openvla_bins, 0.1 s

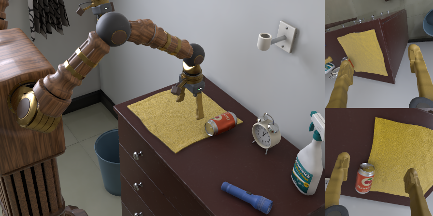R 95 -4 1504, -1 78 63, -56 -52 64, 100. L -208 -280 1696, 22 94 27, -51 -13 85, 100. Camera 1943, 3 -79 -62

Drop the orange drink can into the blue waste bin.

143 128 136 130 129 127 255 133 125 128 115 131 122 255
